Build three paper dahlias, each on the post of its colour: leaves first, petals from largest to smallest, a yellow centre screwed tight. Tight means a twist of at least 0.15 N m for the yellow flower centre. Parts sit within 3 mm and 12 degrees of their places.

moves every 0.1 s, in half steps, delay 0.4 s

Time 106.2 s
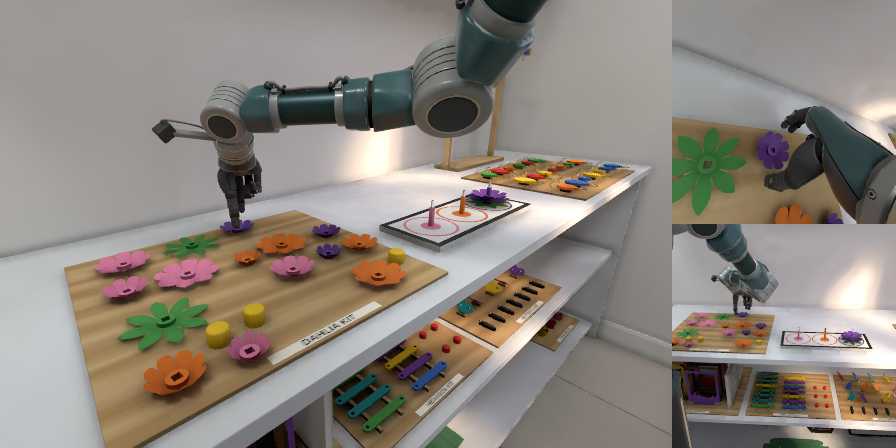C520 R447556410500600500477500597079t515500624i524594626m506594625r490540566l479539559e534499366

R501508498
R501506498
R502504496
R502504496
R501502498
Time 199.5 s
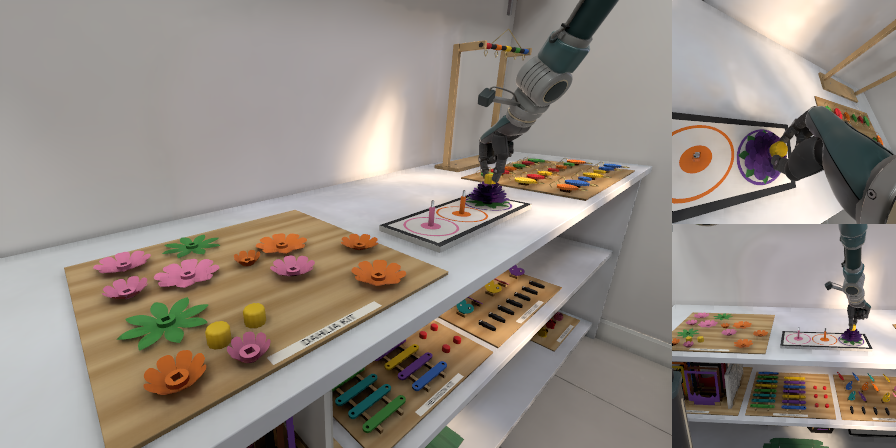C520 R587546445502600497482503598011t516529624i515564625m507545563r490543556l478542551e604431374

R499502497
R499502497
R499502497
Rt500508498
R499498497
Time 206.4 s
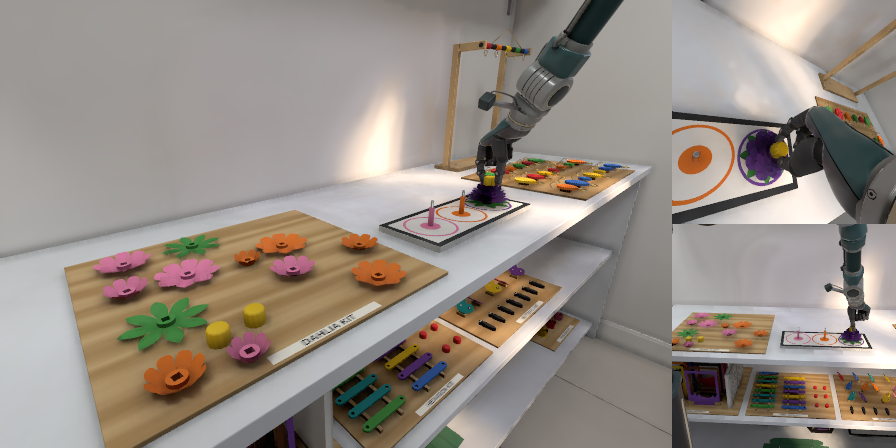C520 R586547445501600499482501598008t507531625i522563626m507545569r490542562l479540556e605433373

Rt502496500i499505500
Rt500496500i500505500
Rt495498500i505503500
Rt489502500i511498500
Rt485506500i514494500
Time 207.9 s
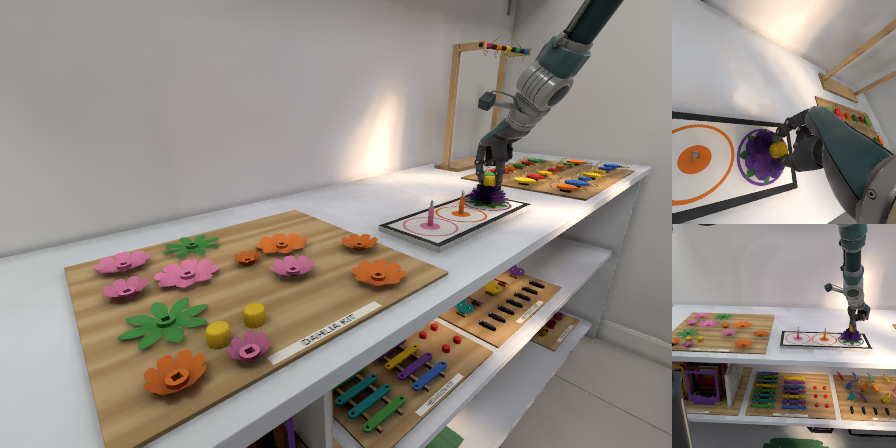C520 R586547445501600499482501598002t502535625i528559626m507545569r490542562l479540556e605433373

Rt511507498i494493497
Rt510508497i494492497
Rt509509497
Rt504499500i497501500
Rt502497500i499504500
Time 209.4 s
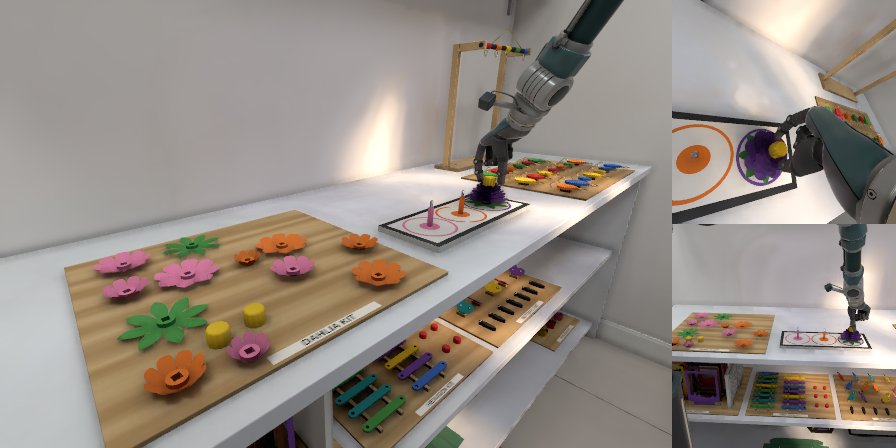C520 R586547445501600499482501598010t499530625i530564626m507545569r490542562l479540556e605433373

Rt508504500i495493498
Rt509504499i494494497
Rt510504498i494494497
Rt511505498i494494497
Rt511506498i494493498
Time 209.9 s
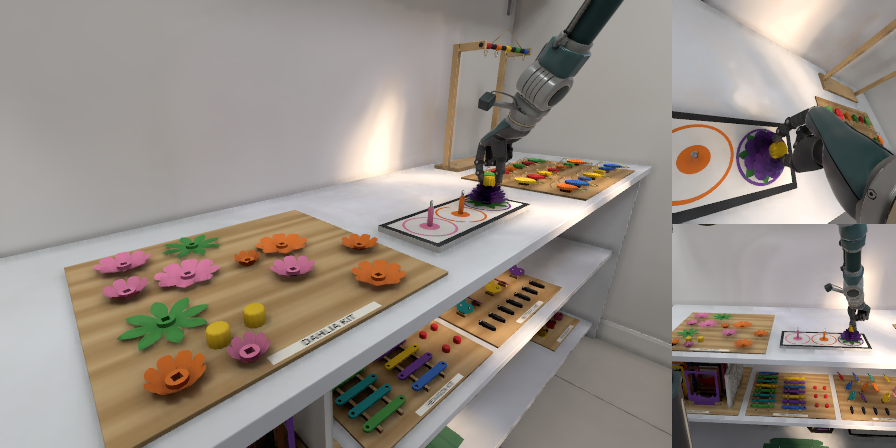C520 R586547445501600499482501598002t502536624i528560626m507545569r490542562l479540556e605433373

Rt511507498i495493498
Ri495492498
Rt508509497
Rt503498500i498503500
Rt501495500i499506500
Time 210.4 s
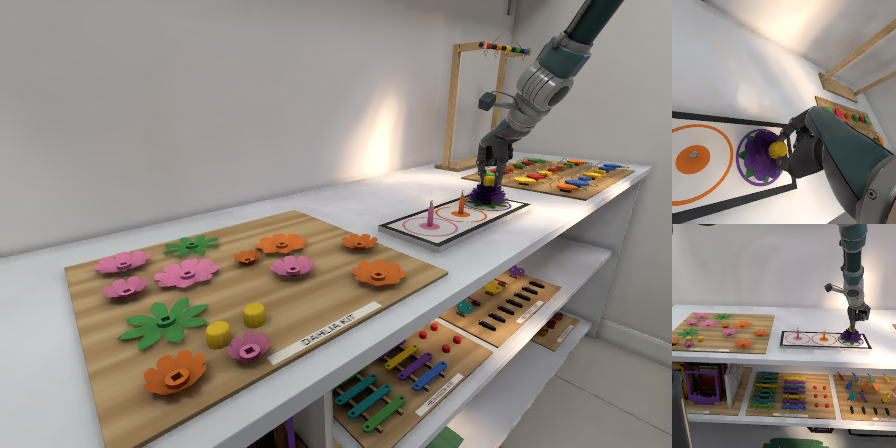C520 R587547445501600499482501598008t508531624i520563626m507545569r490542562l479540556e605433373

Rt499495500i501506500
Rt494498500i506503500
Rt488502500i512498500
Rt485507500i514493500
Rt489508500i510492500
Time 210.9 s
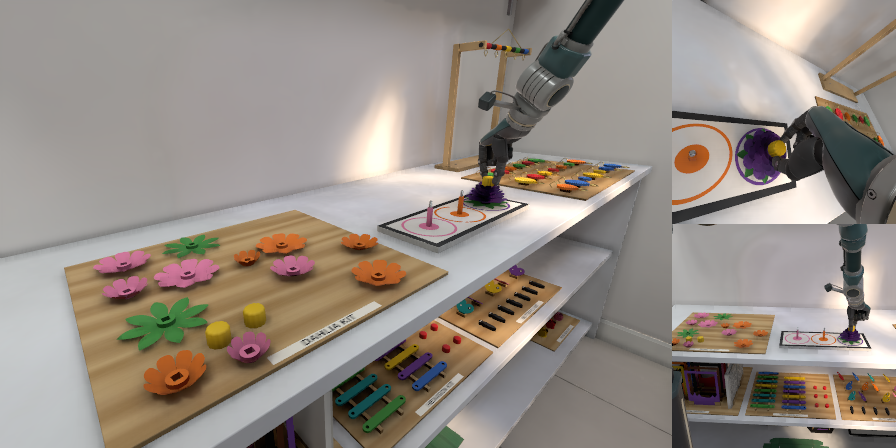C520 R586547445501600499482501598014t514527624i515567626m507545569r490542562l479540556e605433373

R499498497t497509500i503492499
Rt505510499i496490498
Rt509511499i494489497
Rt509505500i495492498
Rt508504500i495493498
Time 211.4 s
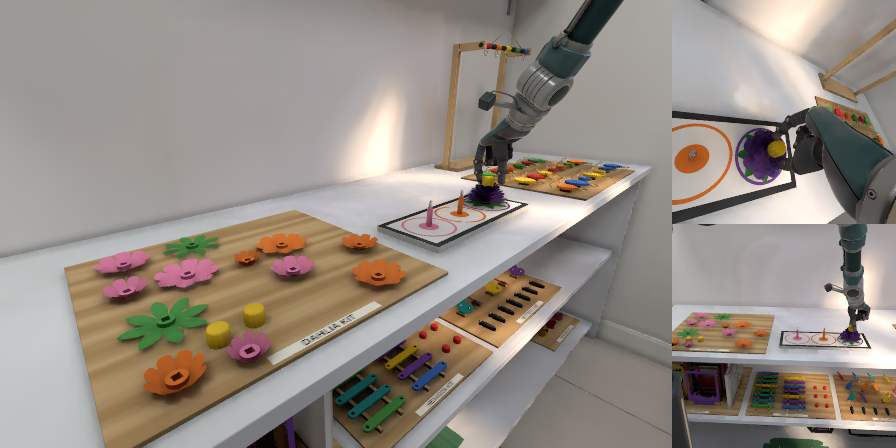C520 R586547445501600499482501598006t498533625i531562626m507545569r490542562l479540556e605433373

Rt508504499i495493497
Rt509504498i494493497
Rt510504498i494494497
Rt510505498i493494497
Rt512506498i494494498
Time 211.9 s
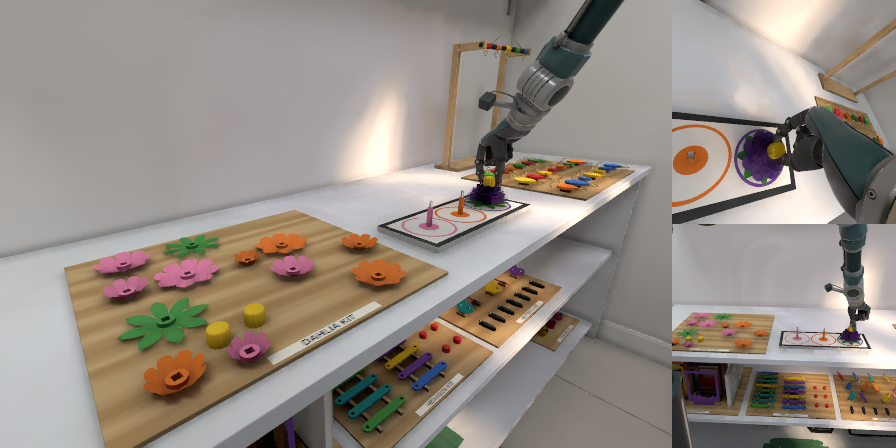C520 R587547445501600499482501598002t503536625i527560626m507545569r490542562l479540556e605433373

Rt513507498i494495498
Rt511508498
Rt502493501i497508501
Rt500489502i498511502
Rt499488502i499512502
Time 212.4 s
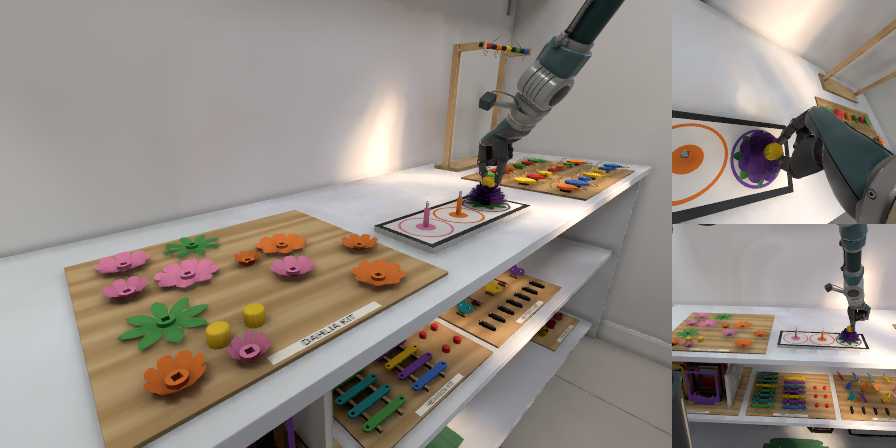C520 R587547445501600499482501598000t513536623i518557624m507545569r490542562l479540556e605433373

Rt495493501i503506501
Rt490499500i510500500
Rt486505500i514495500
Rt487508500i513493500
Rt493509499i506492499
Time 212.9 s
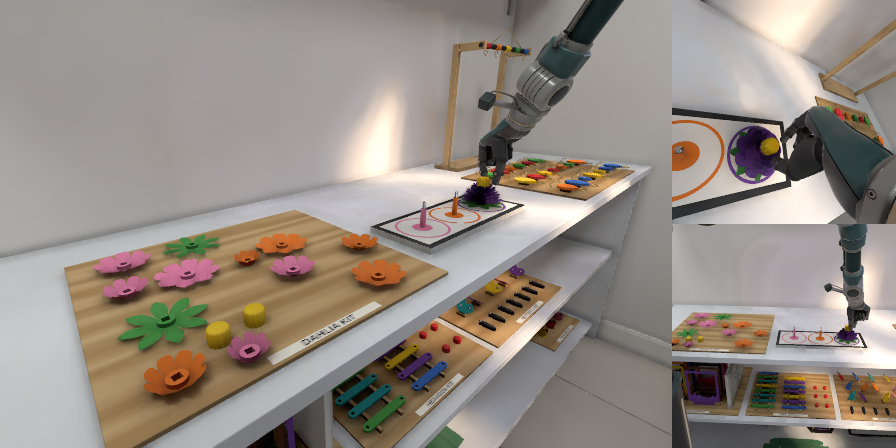C520 R586547445501600499482501598017t514526625i516569626m507545569r490542562l479540556e605433373

Rt502510499i499491498
Rt508511499i494488498
Rt510506500i494491498
hold
Rt504500500i497498499
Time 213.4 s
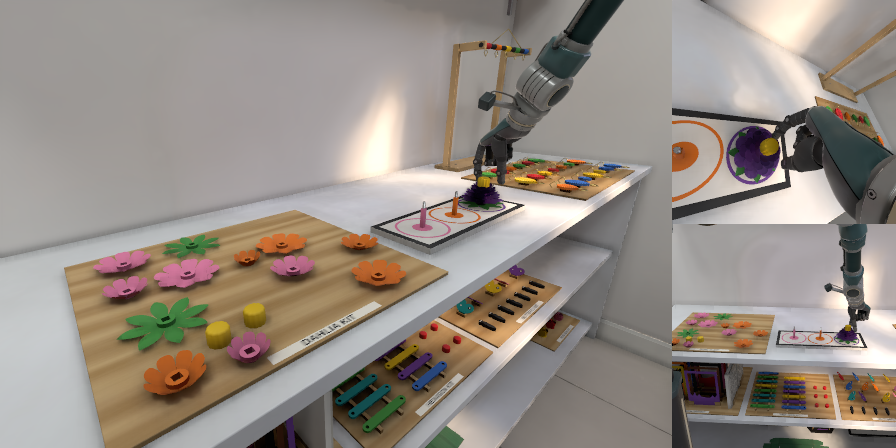C520 R586547445501600499483501598003t499535624i531561625m507545569r490542562l479540556e605433373

Rt503499499i497499499
Rt504498499i496500499
Rt506498499i496501499
Rt506498499i496502500
Rt506499499i496502500
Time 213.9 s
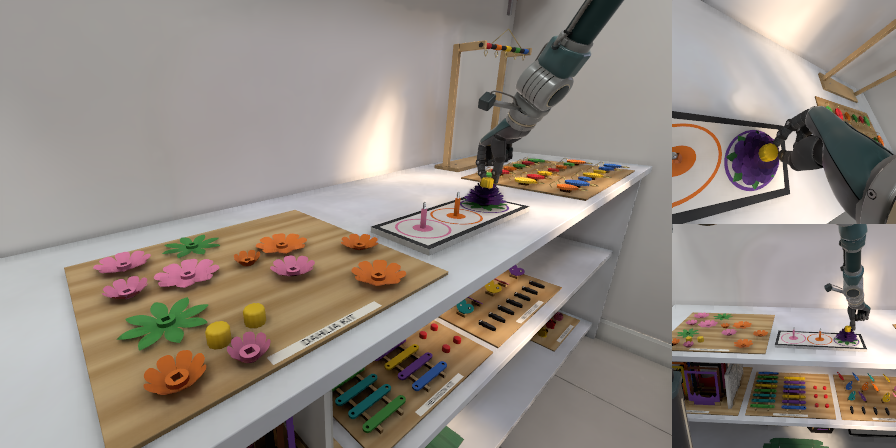C520 R586547445501600499483501598000t508541624i525554624m507545569r490542562l479540556e605433373

Rt505499499i496501500
Rt501490502i496510502
Rt500487503i497512503
Rt500486502i499513502
R499498497t499491501i502507500
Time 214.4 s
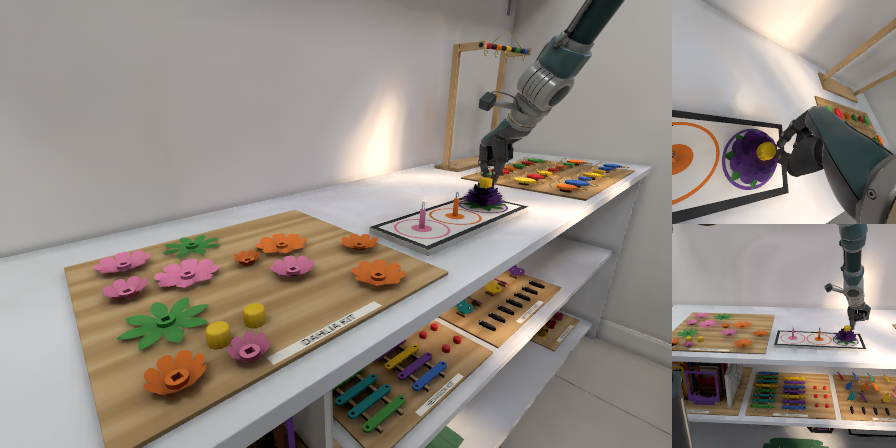C520 R587547445501600499482501598000t515540622i518555623m507545569r490542562l479540556e605433373

Rt493496501i507502500
Rt487502500i512497500
Rt485507500i513493500
Rt491508500i509492500
Rt499509500i502492499
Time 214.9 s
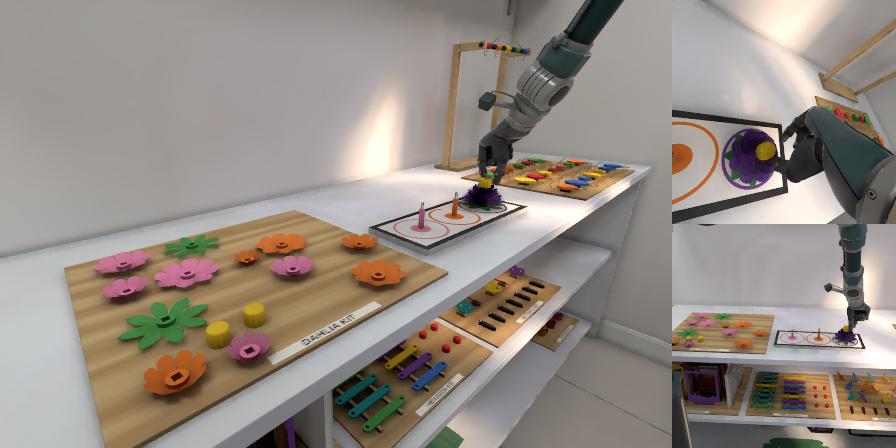C520 R586547445501600499482501598016t514526624i517569625m507545569r490542562l479540556e605433373

Rt506510499i496490498
Rt509510499i494490498
Rt508505500i496494499
Rt505501500i497498499
Rt504499500i498501500
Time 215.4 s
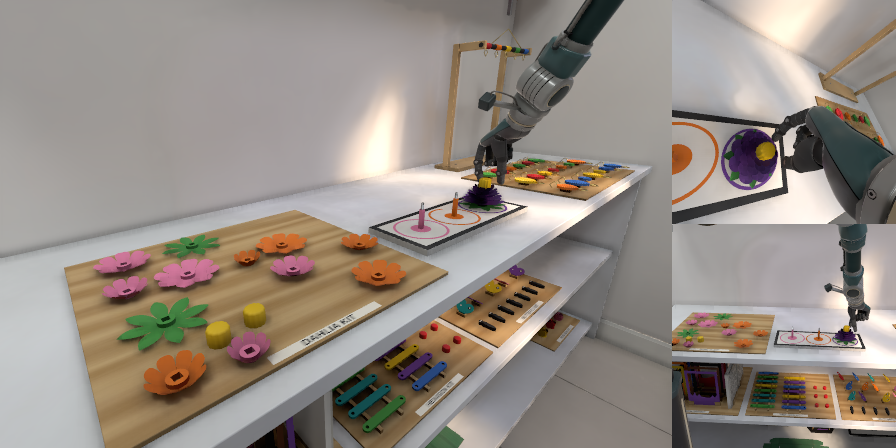C520 R586547445501600499482501598000t501536624i529558625m507545569r490542562l479540556e605433373

Rt503498499i497502500
Rt504498499i497502500
Rt505499499i496502500
Rt505499499i496501500
Rt504500499i496501500
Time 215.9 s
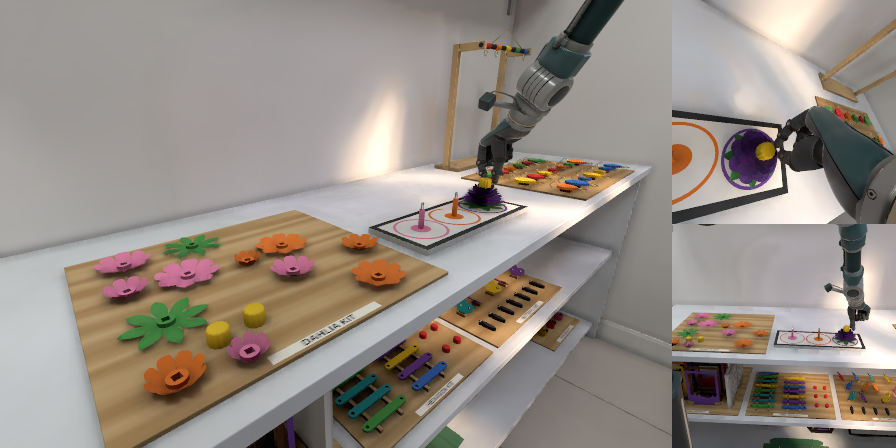C520 R586547445501600499482501598000t510541624i523553624m507545569r490542562l479540556e605433373

Rt503500499i497501500
Rt499489502i497511502
Rt498485502i498514502
Rt497486502
Rt494493501i504506501
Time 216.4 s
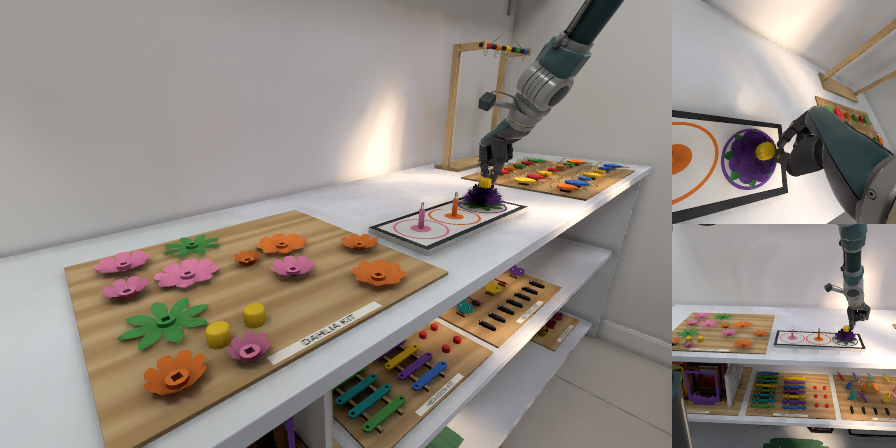C520 R587547445501600499482501598000t516540622i518555623m507545569r490542562l479540556e605433373

Rt489501500i511499500
Rt485506500i514495500
Rt487508500i512493500
Rt495509500i504492500
Rt504510499i498491498
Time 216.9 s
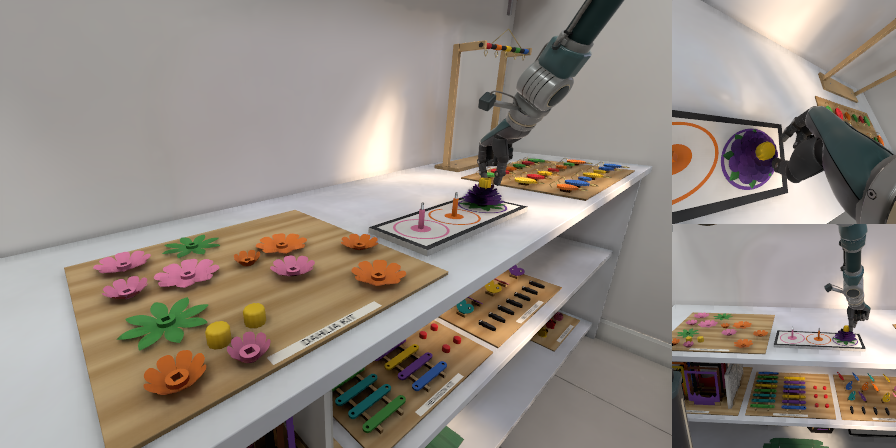C520 R586547445501600499482501598017t509525624i520569626m507545569r490542562l479540556e605433373

Rt509511499i494489497
Rt509506500i495493498
Rt506502500
Rt504499500i498500500
Rt503499499i497501500
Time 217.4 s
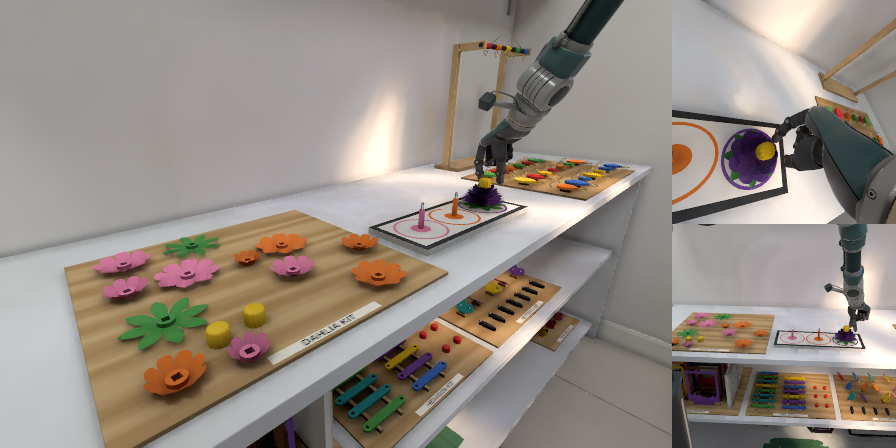C520 R587547445501600499482501598000t501537624i529558625m507545569r490542562l479540556e605433373

Rt504499499i497502500
Rt505499499i496502500
Rt505499499i496502500
Rt504499499i495501500
Rt503499499
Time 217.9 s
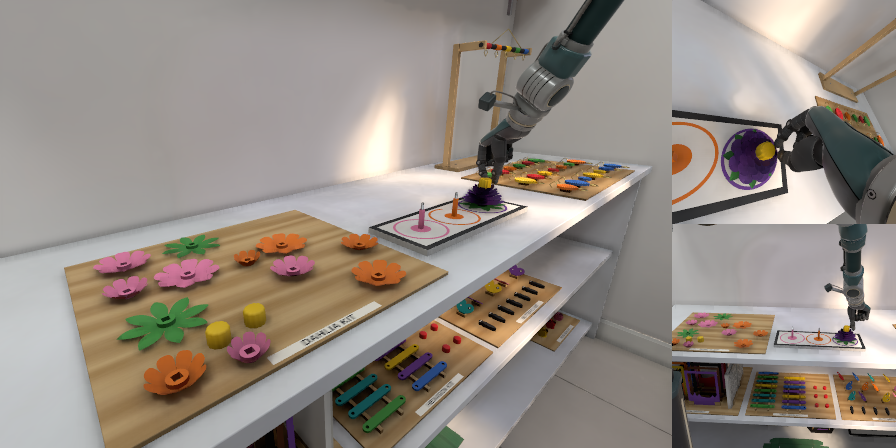C520 R587547445501600499482501598000t510541624i523553623m507545569r490542562l479540556e605433373

Rt499489502i496510502
Rt499487502i498513502
Rt499487502i499513502
Rt497493500i503507500
Rt490498500i508501500
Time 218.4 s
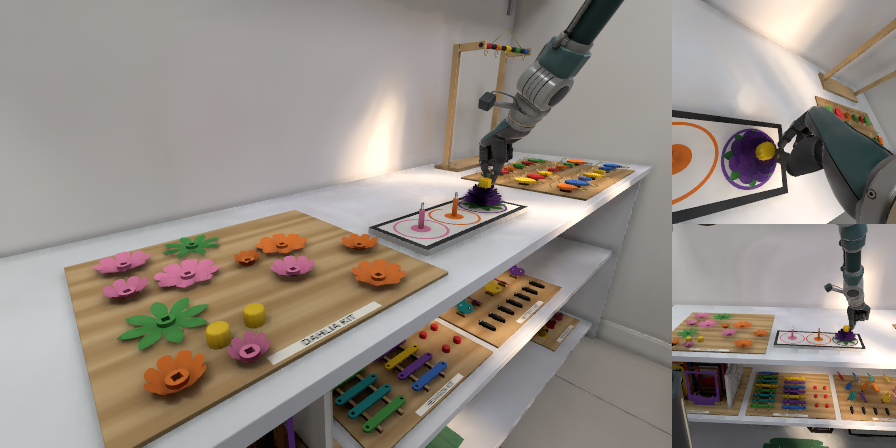C520 R587547445501600499482501598000t516538622i516557624m507545569r490542562l479540556e605433373

Rt486504500i513496500
Rt485507500i513493500
Rt492508500i507492500
Rt500509500i500491499
Rt507511499i495490498
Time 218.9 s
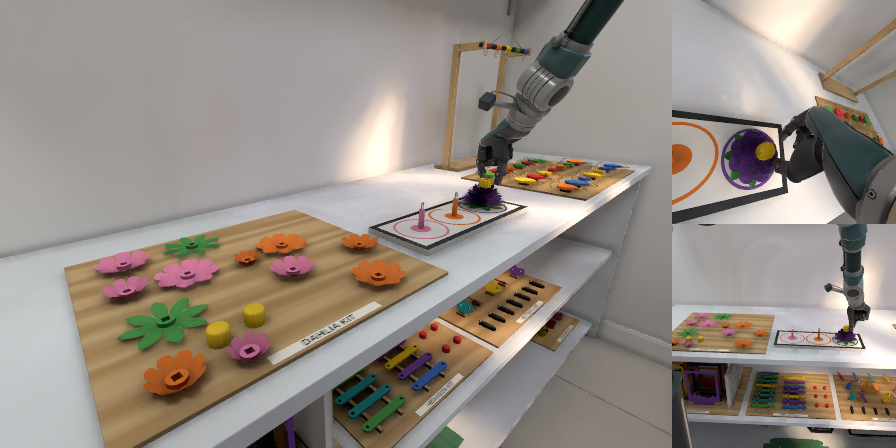C520 R586547445501600499482501598015t506526624i523568626m507545569r490542562l479540556e605433373

Rt509510499i495490498
Rt508504500i497495499
Rt505500500i498499499
Rt504498500i498502500
Rt503498499i497502500
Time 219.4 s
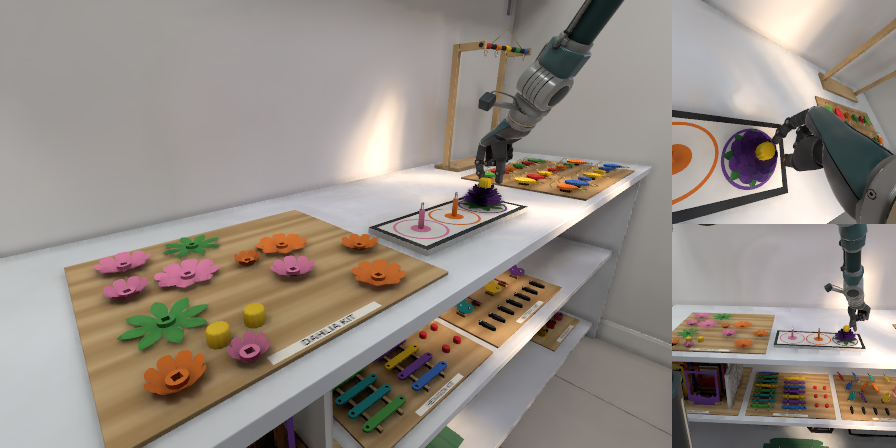C520 R587547445501600499482501598000t504540624i526554624m507545569r490542562l479540556e605433373

Rt503499499i496502500
Rt503499499i496502500
Rt504499499i497502500
Rt504499499i497501500
hold
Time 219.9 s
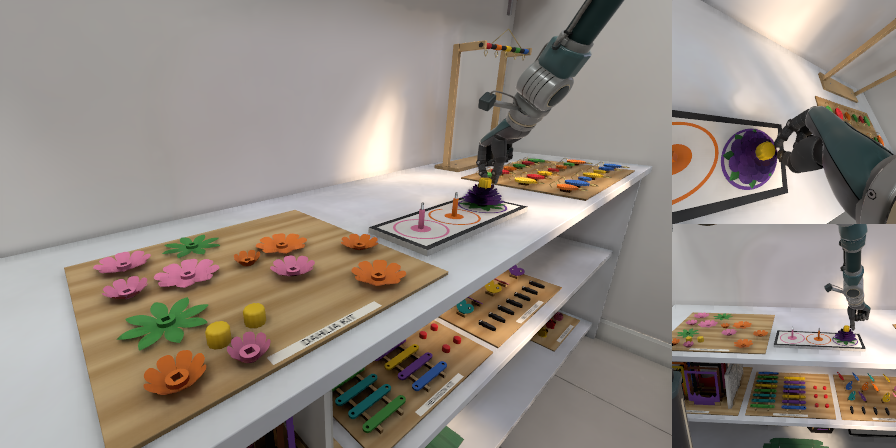C520 R587547445501600499482501598000t511540623i522554623m507545569r490542562l479540556e605433373

Rt497488502i498511502
Rt496486502i500514502
Rt495488502i501512502
Rt493495501i506504501
Rt489502500i510498500
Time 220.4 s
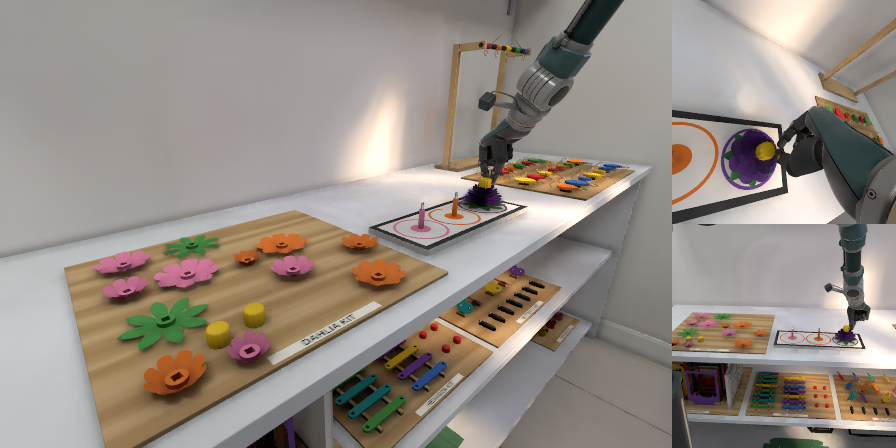C520 R587547445501600499482501598000t515537622i518557624m507545569r490542562l479540556e605433373

Rt488506500i512494500
R499498497t491508500i508493500
Rt498508500i502492499
Rt505510499i496491498
Rt509511499i494490498
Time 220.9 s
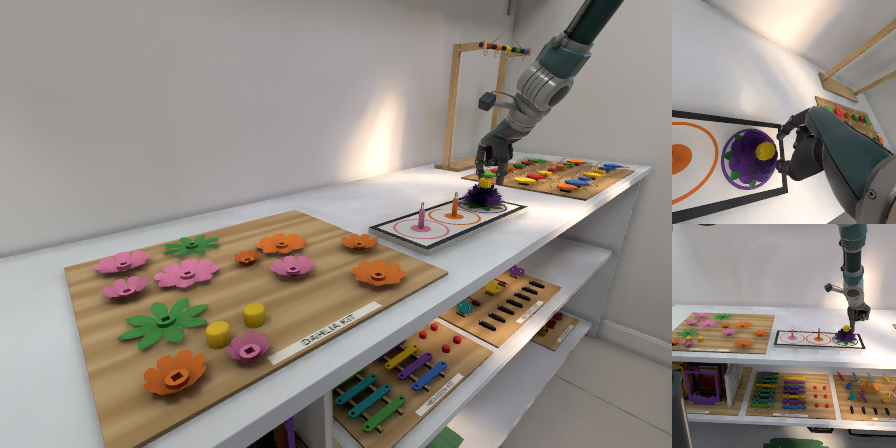C520 R586547445501600499482501598014t504527624i525567626m507545569r490542562l479540556e605433373

Rt509505500i496494499
Ri498497499
Rt503499500
Ri499501500
hold
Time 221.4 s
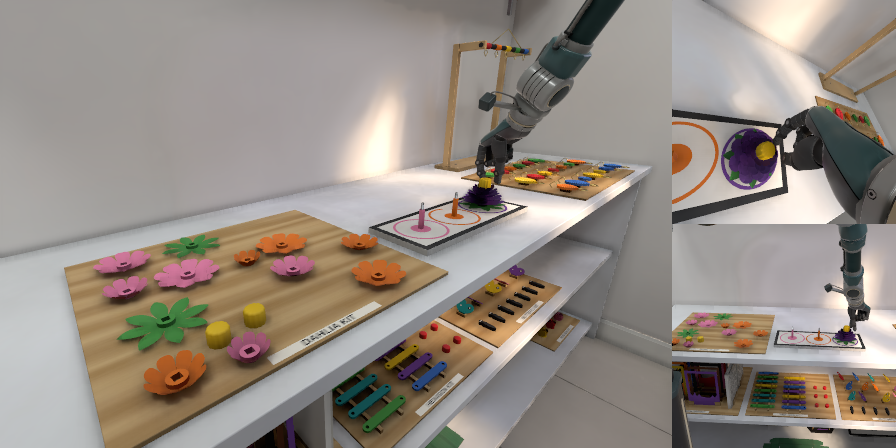C520 R587547445501600499482501598000t505541624i526554624m507545569r490542562l479540556e605433373

Rt501499499i499501500
Ri499501500
Ri499501500
Rt501499500
Rt494492501i502508502
Rt491490501i504510502
Rt491491501i504510502
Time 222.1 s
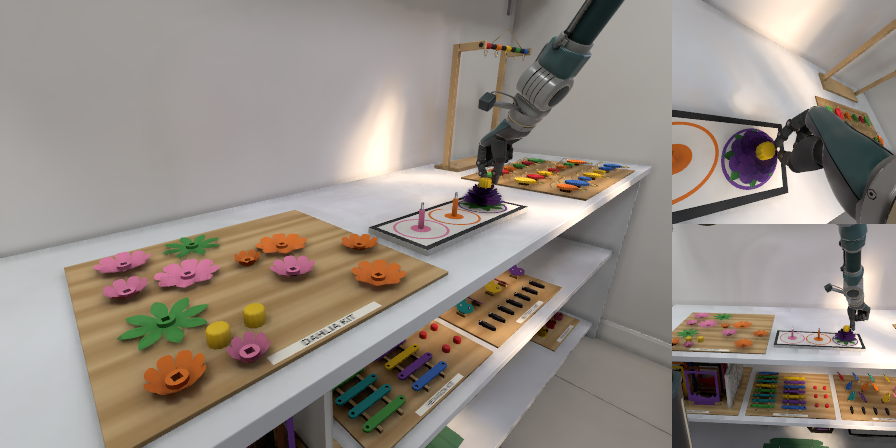C520 R586547445501600499482501598000t510541623i524553623m507545569r490542562l479540556e605433373

Ri504505500
Rt496500500i503500500
Rt497502500i504498500
Rt497503500i503497500
Rt500504500i500496500
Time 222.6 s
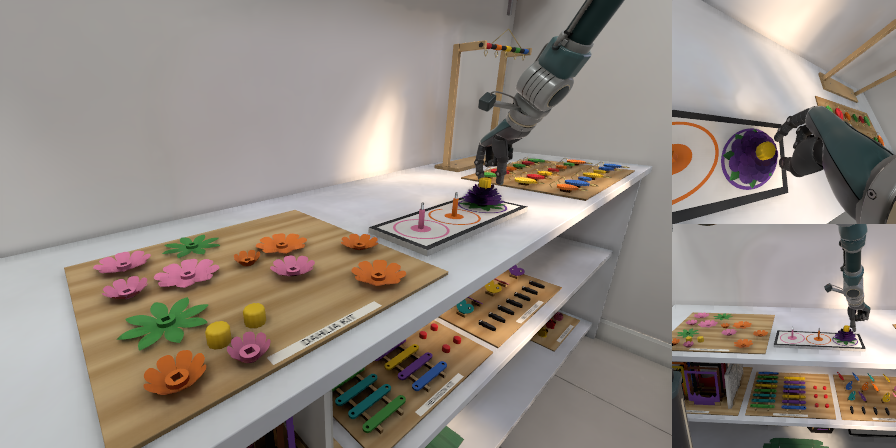C520 R587547445501600499482501598009t501531624i527564626m507545569r490542562l479540556e605433373

Rt504507500i496493499
Rt508510499i494490498
Rt510507500i495492498
Ri497496499
Rt504500500
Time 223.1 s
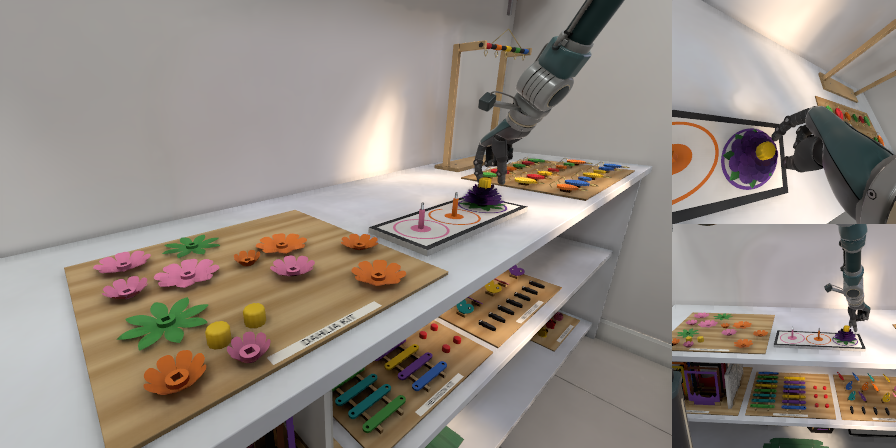C520 R587547445501600499482501598003t499534624i530560625m507545569r490542562l479540556e605433373

hold
Ri500501500
hold
Ri499501500
Rt501499500
hold
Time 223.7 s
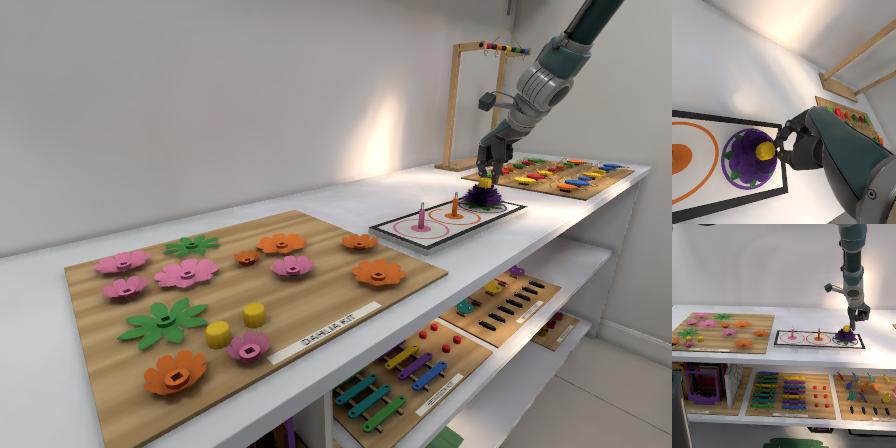C520 R587547445501600499482501598000t509541624i525553624m507545569r490542562l479540556e605433373

Rt499502499i499499499
Rt496499499i501502500
Rt492493500i504508501
Rt491489501i506511503
Rt496490501i503510502
Rt503491500i497508501
Rt510493500i490506500
Rt512495500i488504500
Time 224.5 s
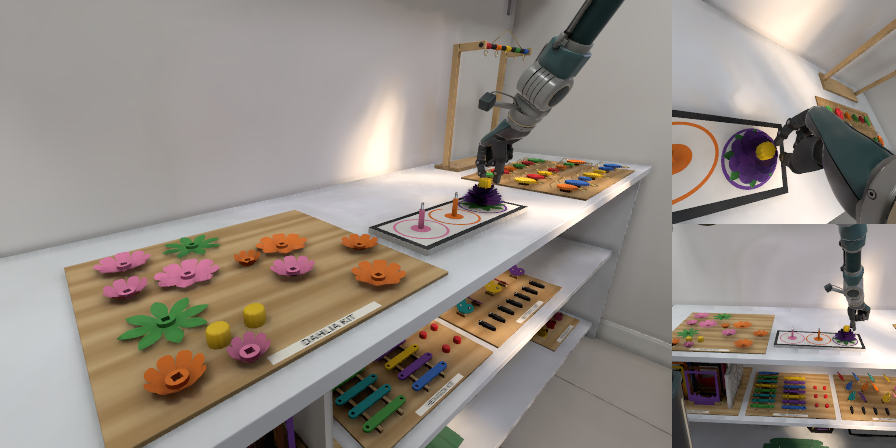C520 R587547445501600499482501598000t504537624i526558624m507545569r490542562l479540556e605433373

Rt499501500i502499500
Rt500500501i501500500m500499503r500499502l500500502
Rt504499500i497501499m500499505r500498504l500498503
Rt507500500l500499503
Rt505509500i495498500l500499502
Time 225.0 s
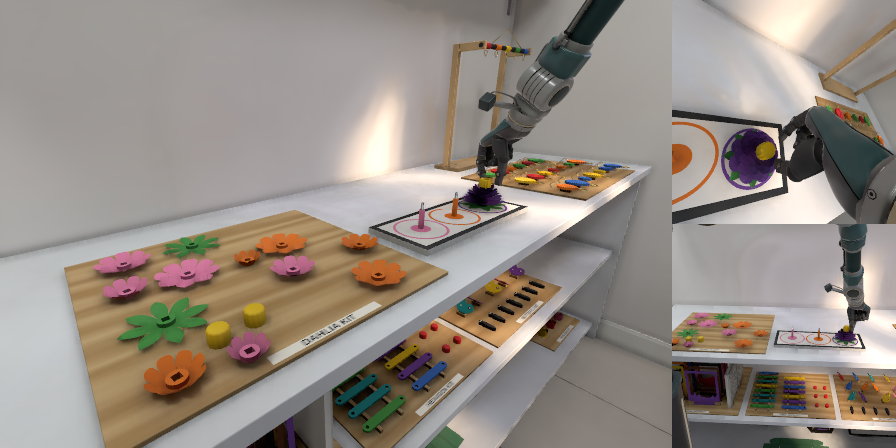C520 R587547445501600499482501598017t511525624i518569626m507545569r490542562l479540556e605433373

Rt502507500
Rt501506499i499496500
Rt500506500i500494500
Ri500494500
Ri500495500
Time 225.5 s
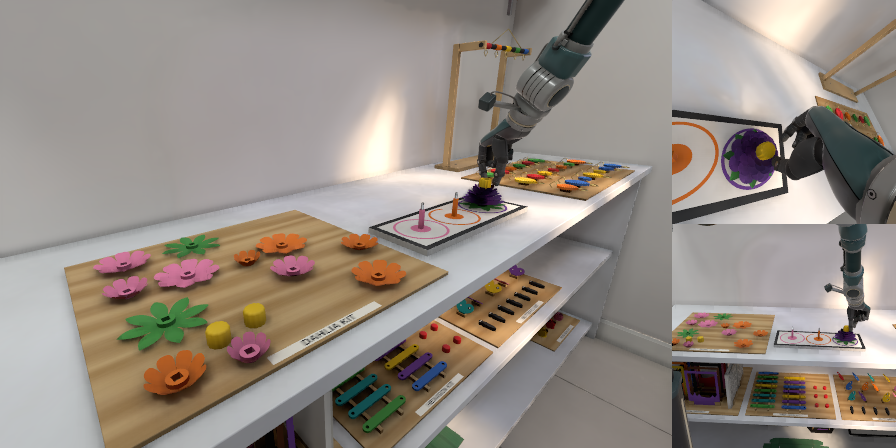C520 R587547445501600499482501598009t515532625i515568626m507544574r490540566l479539559e605433373

Rt500505500i500494500
Rt500506500i501494500
Rt500504500i501494500
Rt500502499i501494500
Rt500503499i500495500
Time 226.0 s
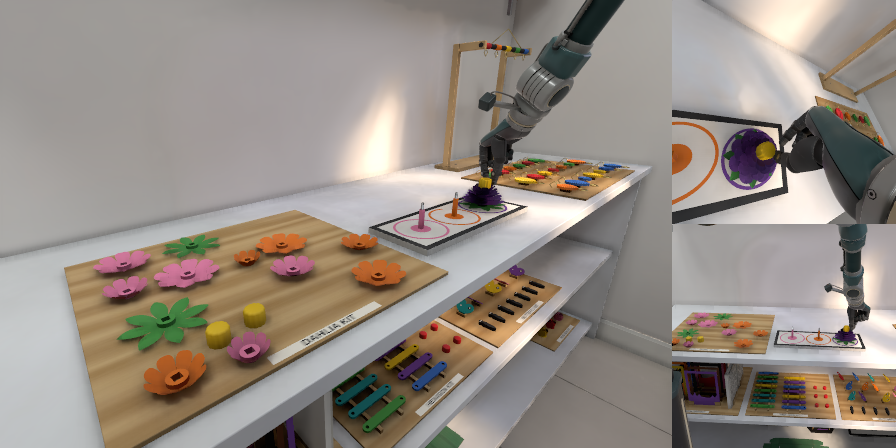C520 R587547445501600499482501598000t515538625i515560626m507544574r490540566l479539560e605433373

Rt501510496i501493497m500500499r500500499l500500499
Rt501512497i502491497m500500498r500500498l500500498
Rt501512496i502491496m500500497r500500497
Rt501512496i502490496m500500497l501501498
Rt501512495i501488495m500500497r500501498l501501498
